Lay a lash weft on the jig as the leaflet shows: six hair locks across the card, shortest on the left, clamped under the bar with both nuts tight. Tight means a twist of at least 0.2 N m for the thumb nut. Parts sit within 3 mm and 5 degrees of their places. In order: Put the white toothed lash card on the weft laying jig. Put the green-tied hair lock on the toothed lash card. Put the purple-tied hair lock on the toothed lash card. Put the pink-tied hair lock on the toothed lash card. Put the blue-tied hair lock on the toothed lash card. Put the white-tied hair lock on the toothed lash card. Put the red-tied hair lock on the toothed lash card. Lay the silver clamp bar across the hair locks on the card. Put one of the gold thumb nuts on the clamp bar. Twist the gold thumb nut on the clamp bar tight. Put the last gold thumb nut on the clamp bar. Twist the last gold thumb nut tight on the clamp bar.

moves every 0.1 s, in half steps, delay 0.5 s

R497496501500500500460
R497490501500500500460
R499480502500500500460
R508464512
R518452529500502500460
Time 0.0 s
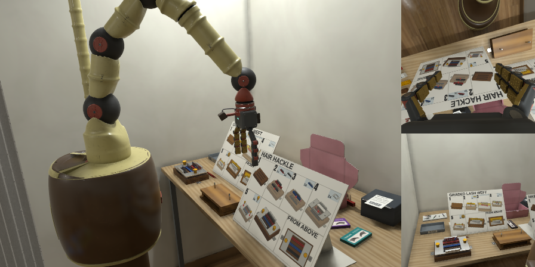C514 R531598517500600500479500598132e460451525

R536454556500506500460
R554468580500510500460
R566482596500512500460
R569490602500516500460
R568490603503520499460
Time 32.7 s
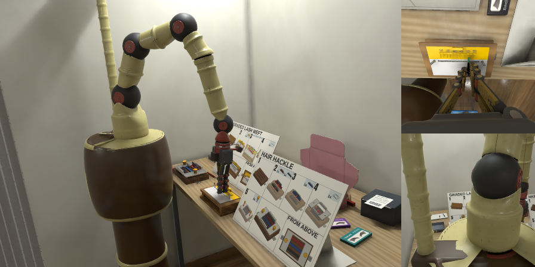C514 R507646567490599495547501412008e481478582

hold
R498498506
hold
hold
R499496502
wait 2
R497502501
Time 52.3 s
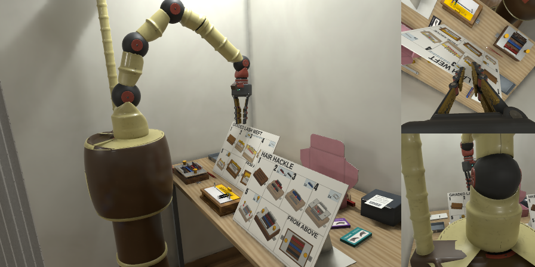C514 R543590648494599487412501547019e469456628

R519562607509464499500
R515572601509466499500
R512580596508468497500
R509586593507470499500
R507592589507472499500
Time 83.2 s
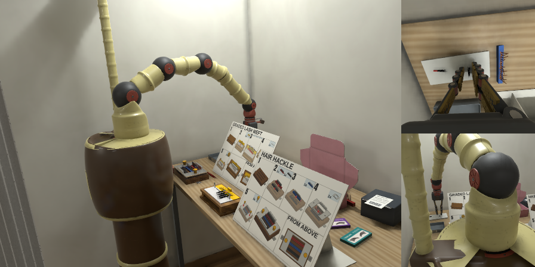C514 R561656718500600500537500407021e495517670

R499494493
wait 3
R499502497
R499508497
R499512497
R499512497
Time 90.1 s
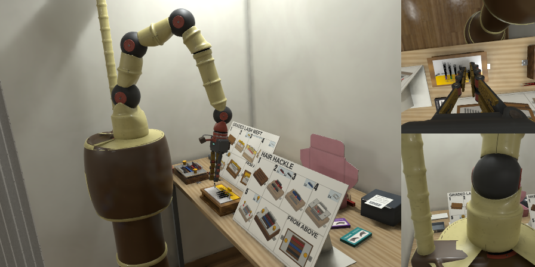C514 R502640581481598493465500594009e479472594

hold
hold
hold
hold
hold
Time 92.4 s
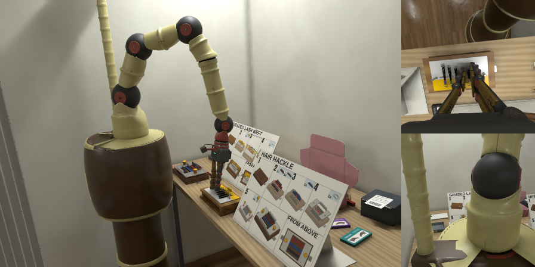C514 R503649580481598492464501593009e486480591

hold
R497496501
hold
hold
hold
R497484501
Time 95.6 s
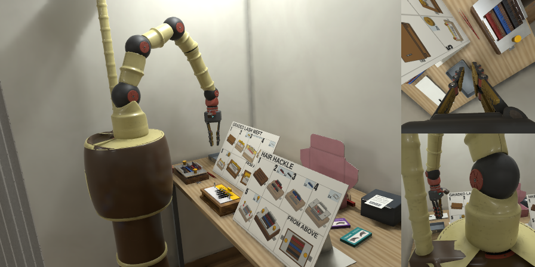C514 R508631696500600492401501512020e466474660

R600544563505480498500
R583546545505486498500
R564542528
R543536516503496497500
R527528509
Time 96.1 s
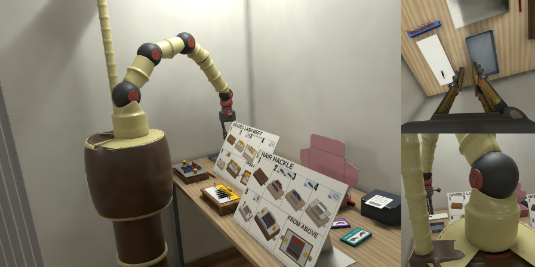C514 R531639722500600497402499479020e478493672

R514522503
R506516500
R503510499
R500506496
hold
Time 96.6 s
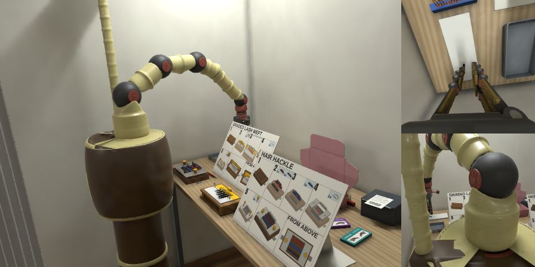C514 R551650734499600499405499468020e488516677

hold
R499496497
hold
hold
hold
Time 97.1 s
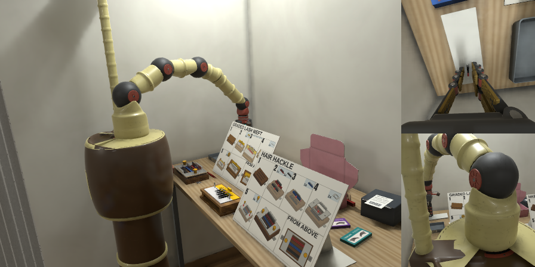C514 R553655735500600500405500468020e490522678

R497494497
R498494495
hold
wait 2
R500500494
R502506490500502500500
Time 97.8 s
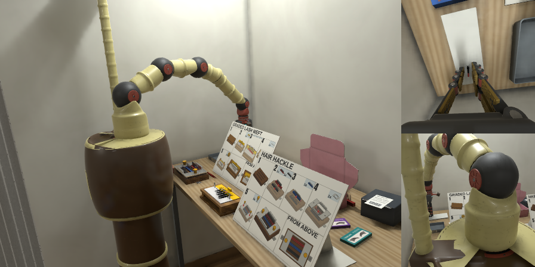C514 R553656735501600500405501468020e490522678

R501512492
R500514496
R499510497
R497504497
R497500497
hold
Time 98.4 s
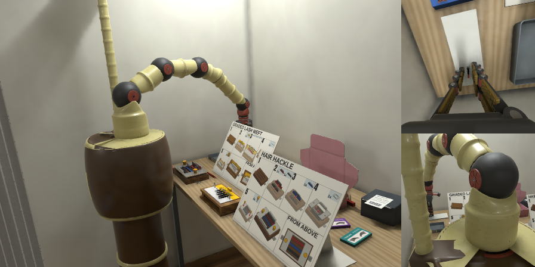C514 R554656734500600500405500468020e490522677

R497498497500500500480
hold
hold
hold
hold
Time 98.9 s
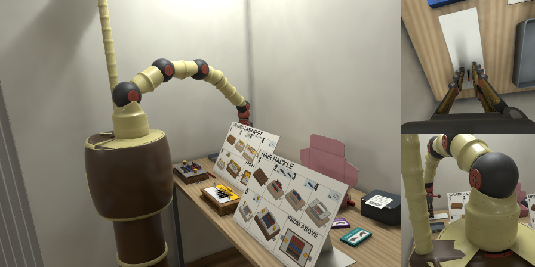C514 R554659733500600500405500469020e490525678

hold
hold
R498496499
hold
hold
R499494497
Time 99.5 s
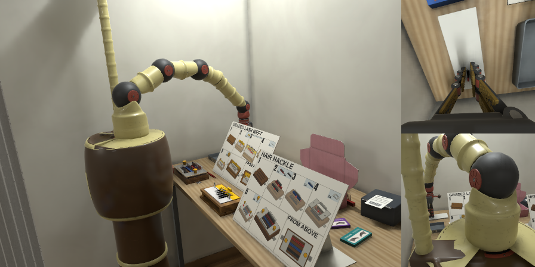C514 R554660733500600500405500469010e491525678

R499488497
R499480497
R499474497
R497474497
R497480497
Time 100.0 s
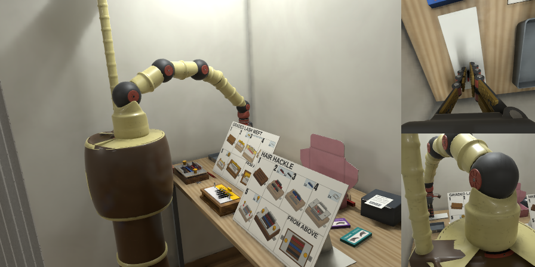C514 R554660733500600500405500469008e490525678

R497486497
hold
hold
hold
R495484496
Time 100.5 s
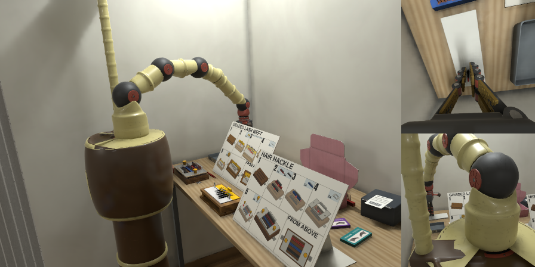C514 R554656733501600500405501469008e490522677

R489470491
R469450481500502500500
R446440467499504502500
R425428452497510501500
R409426437496516500500
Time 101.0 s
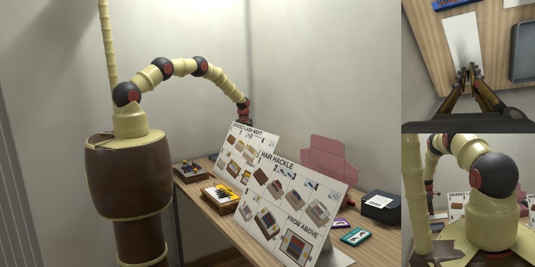C514 R554655733500600500405500469008e490521677

R405430426494522500500
R408438419491526501500
R413448408490532503500
R418454399490536503500
R428464390490538503500
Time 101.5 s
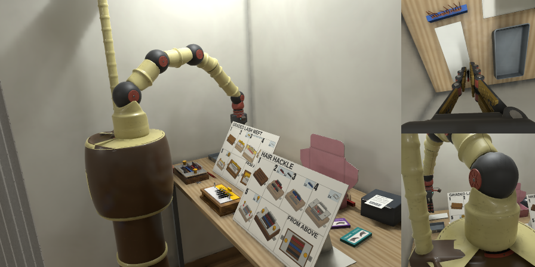C514 R544642727501600500404501472008e484502673

R439472384488540504500
R448482379488544504500
R457490374488546504500
R464496371489546506500
R472500369489546506500
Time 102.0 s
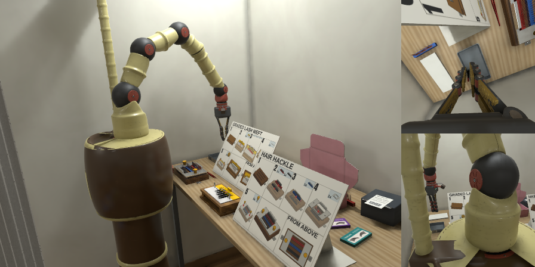C514 R520627704501600494400501498008e469476662

R480504369489546506500
R486508367489544506500
R490512366489544506500
R494518368491542505500
R496520367491538505500
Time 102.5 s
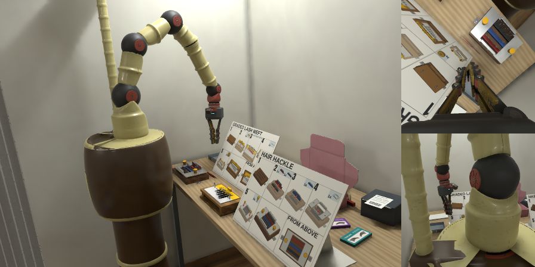C514 R506623672494599487407500537008e465466647

R496518367491536505500
R499518366493532506500
R499520366493528506500
R501524366494522504500
R500530374495516502500
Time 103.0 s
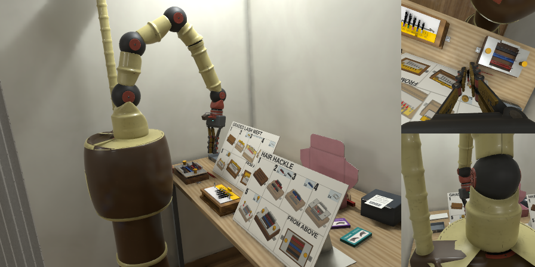C514 R503627637482597484430499572008e471465631

R498534393496510500500
R499536419496504500500
R500534452
R500532478498500499500
R498524495
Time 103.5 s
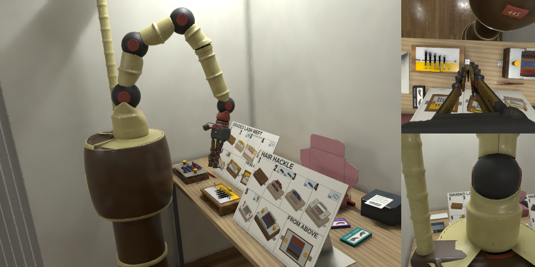C514 R503633602473595487453498588008e480470609

R496518500
R497510501
R498504499
hold
R498498499
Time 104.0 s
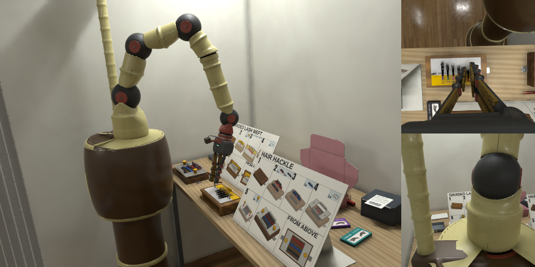C514 R502642583471595488458499591008e486478597

Re521502502
hold
hold
R496502505500498500500
R494506508
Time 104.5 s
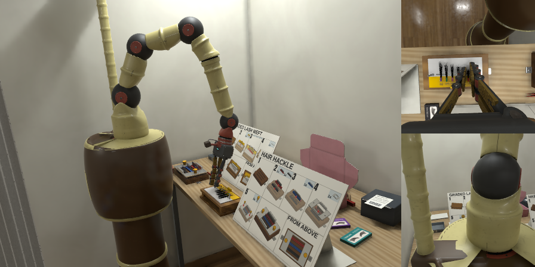C514 R502646583471595487457499591008e487480596

R495508507500498500500
R497508501
R499504502
R503500503
hold
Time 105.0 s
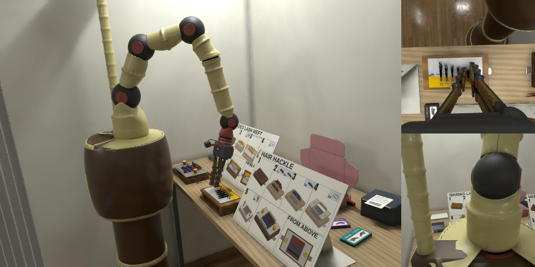C514 R502646584471595487457499590008e488480597

hold
R500496500500500500514
R500496500500500500506
hold
hold
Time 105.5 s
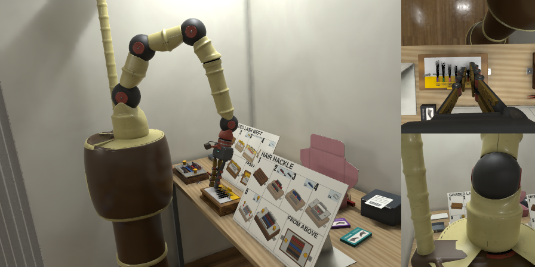C514 R502648585471595487456499590008e490482597

hold
hold
R497498501
hold
hold
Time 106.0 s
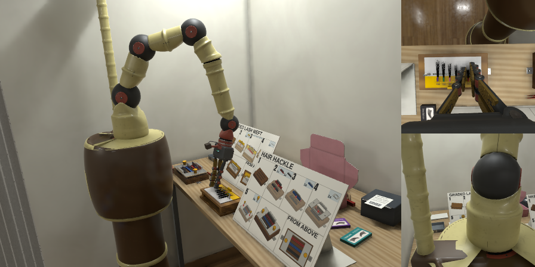C514 R502648585471595487456499590010e490482597

hold
hold
hold
R497498501
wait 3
R497486501
R499472502
R503452503
R508436508500498500507
R527420524501494498500
R547412539501488498500
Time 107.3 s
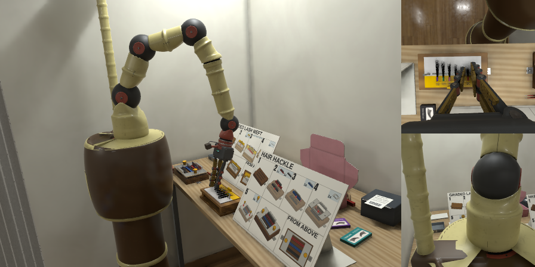C514 R502648585471595487456499590015e490483597

R562412549501480498500
R572414556503472497500
R576416557506464496500
R574418556507460494500
R573420554508454492500
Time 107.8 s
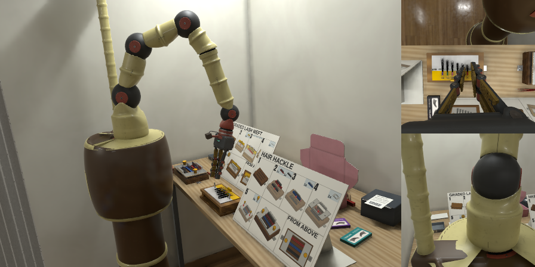C514 R505635587473595486454500589016e483472600

R574422552508450492500
R576426553509448493500
R577432553510448496500
R583442556510446496500
R586452559512446496500
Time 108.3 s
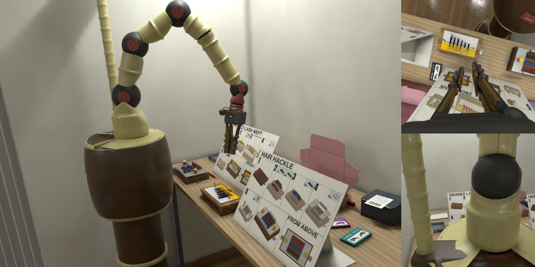C514 R525612602481597483432500573022e475461610

R589462563512448496500
R593472562512448498500
R596482561512450498500
R600490563512452498500
R600492563511456500500
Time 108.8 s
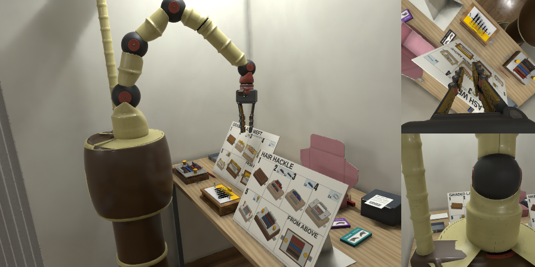C514 R546594617495599485405500532022e471456616

R600494563509462499500
R596496561509470499500
R587496557507478499500
R571496544504486500500
R554498533503492499500
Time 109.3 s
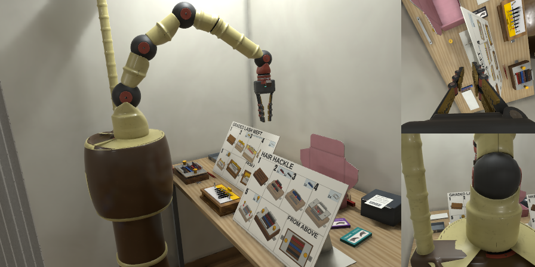C514 R572587634500600494401499484022e483464621

R537498522
R524498514
R516496509502500496500
R511498505
R506498500
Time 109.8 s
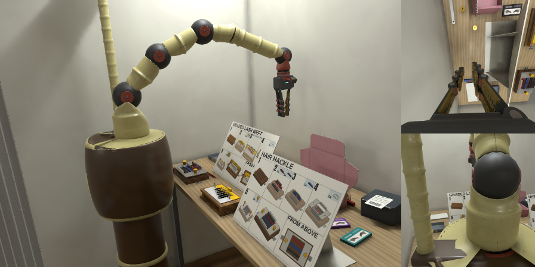C514 R597587651499600499409499459022e500483628

R503498499500500500500
hold
hold
hold
hold
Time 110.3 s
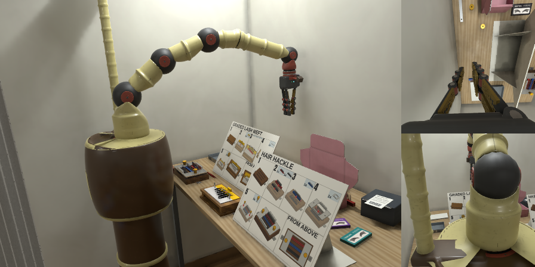C514 R605587655500600500409500458022e505491630

hold
R497496497
R498496495
hold
hold
hold
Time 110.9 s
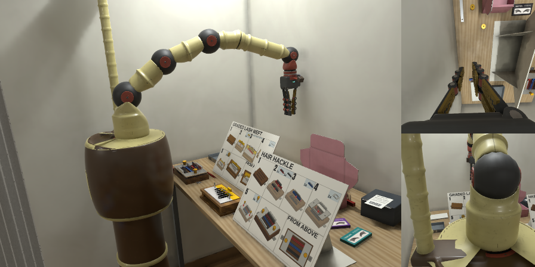C514 R605587655500600500409500458022e505492630

B501497500
B503489500
B505477500
B508465500
B511454500
R499496493 B513446500
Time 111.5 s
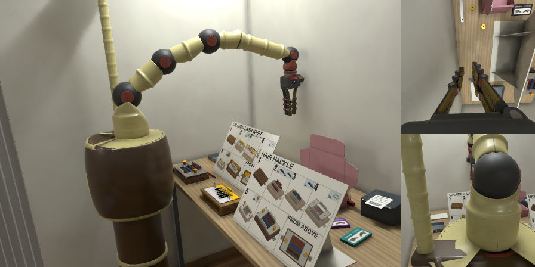C514 R605587655500600500409500458022e505492630

B514441500
B515438500
B515438500
B514441500
B513446499
